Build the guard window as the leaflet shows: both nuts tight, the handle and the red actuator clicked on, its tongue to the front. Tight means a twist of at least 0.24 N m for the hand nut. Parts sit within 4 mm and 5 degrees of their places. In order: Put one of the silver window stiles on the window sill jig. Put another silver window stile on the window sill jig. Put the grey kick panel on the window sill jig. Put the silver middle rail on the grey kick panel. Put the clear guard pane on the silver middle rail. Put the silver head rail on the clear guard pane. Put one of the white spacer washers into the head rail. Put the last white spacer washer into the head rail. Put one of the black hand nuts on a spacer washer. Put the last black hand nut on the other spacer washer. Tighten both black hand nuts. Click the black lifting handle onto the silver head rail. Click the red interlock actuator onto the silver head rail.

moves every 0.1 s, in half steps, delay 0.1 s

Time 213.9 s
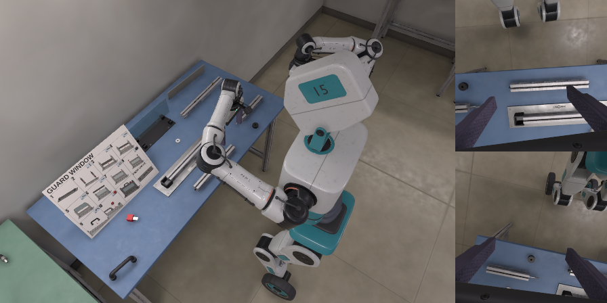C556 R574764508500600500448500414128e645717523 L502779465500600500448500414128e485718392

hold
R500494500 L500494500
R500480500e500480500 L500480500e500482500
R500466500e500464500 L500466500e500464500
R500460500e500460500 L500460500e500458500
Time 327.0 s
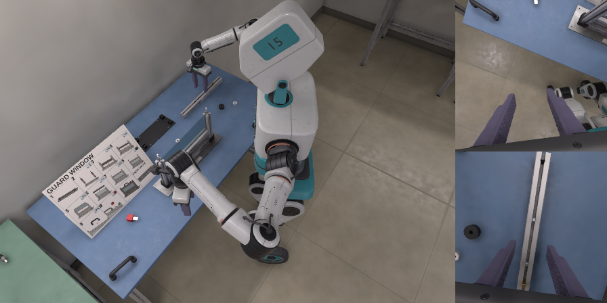C556 R461823578500600500418500557056e533734586 L465759369500600500509500600056e520710322

R499536501
R500572500
R501580501
R500568500
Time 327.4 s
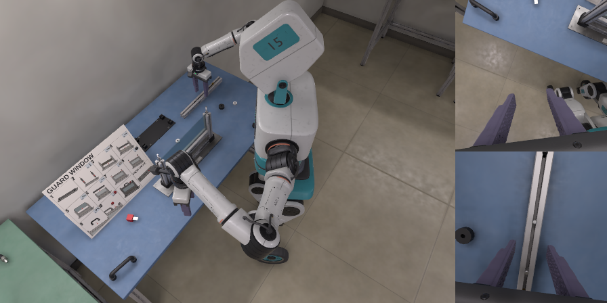C556 R461837579500600500418500557056e529737585 L465759369500600500509500600056e520710322

R500540500
R500512500
hold
hold
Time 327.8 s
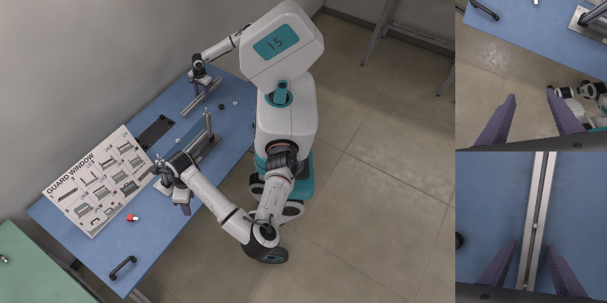C556 R461841579500600500418500557056e528739584 L465759369500600500509500600056e520710322

R500500500501500501460
R500500500500500500460
R500500500500500500460
R500500500500500500460
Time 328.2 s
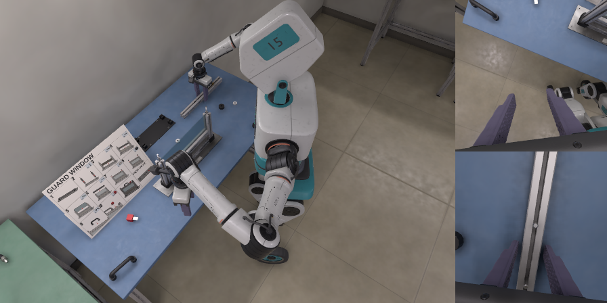C556 R461841579500600501418499557030e528739584 L465759369500600500509500600056e520710322

R500500500500500500470
hold
R500496500
R499472490
R496444476
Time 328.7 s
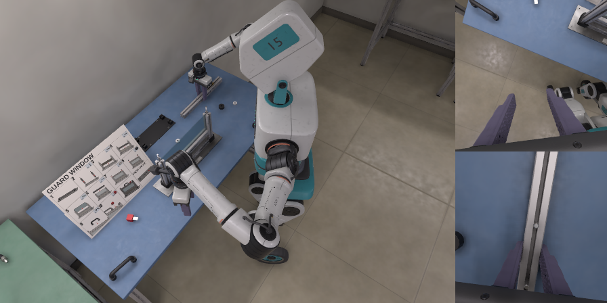C556 R461837577500600501418499557030e529738585 L465759369500600500509501600056e520710322

R493430445e503476503
R491428419e490474499
R489432407e480478494
R489438401e472482488
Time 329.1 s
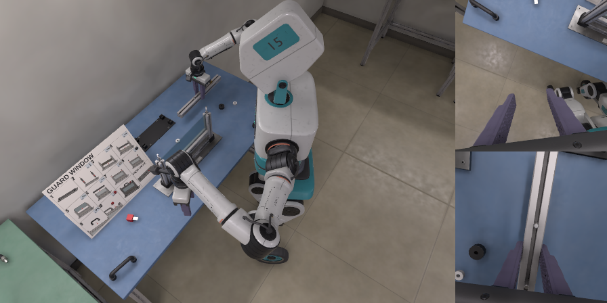C556 R459822559500600501418499557030e528733584 L465759369500600500509500600056e520710322

R489442398e466480486
R489442398
R489440401
R489440401
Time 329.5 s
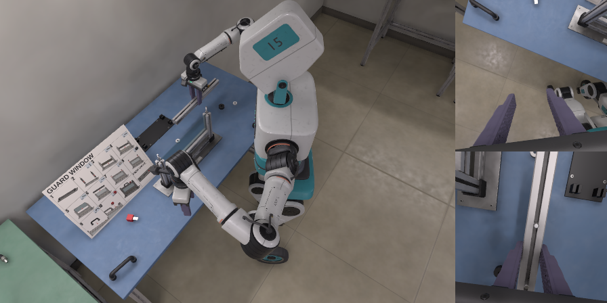C556 R457810540500600501418499558030e519729580 L465759369500600499509501600056e520710322

R489442398
R489442398
R489440401499502501500e445470456
R489440401e445462447
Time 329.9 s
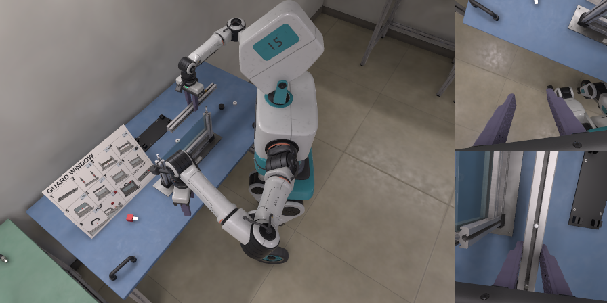C556 R455797517500600501419499558030e506723571 L465759369500600499509501600056e520710322

R489442401
R489442401
R489440401
R489440401
